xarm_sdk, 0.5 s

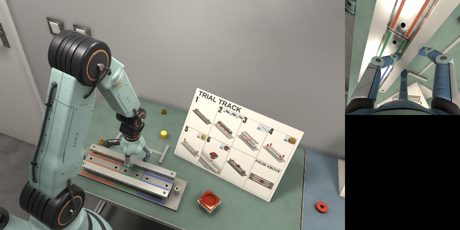R 317 -60 69, -3 0 -100, 100 0 -3, 50, tips 0 -11 147, 36 26 147, -36 26 147. Base. Camera -270 -376 1011, 67 20 -71, 34 -94 6
arm.set_servo_cartesian([317.1, -59.6, 68.8, -178.2, -0.1, 89.8])
arm.set_gripper_position(302)
arm.move_thumb(0.0, -11.4, 147.2)
arm.move_index(35.9, 25.6, 147.1)
arm.move_middle(-35.8, 25.9, 146.8)
base.move(0.0, 0.0, 0.0)

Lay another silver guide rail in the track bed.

arm.set_servo_cartesian([316.5, -59.6, 61.9, -178.2, -0.1, 89.8])
arm.set_gripper_position(212)
arm.move_thumb(0.0, 0.7, 141.3)
arm.move_index(35.0, 18.4, 146.7)
arm.move_middle(-35.5, 18.8, 146.5)
